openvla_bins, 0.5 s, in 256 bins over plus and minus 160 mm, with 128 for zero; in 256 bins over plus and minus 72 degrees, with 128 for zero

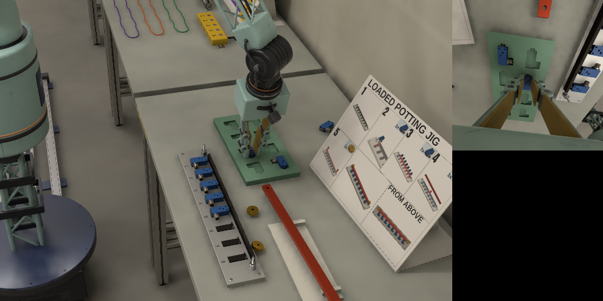R 70 -8 1778, -9 63 77, -95 17 -25, 20. Base. Camera 1957, 2 -80 -60

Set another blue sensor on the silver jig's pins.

128 114 114 128 127 127 12 128 128 128
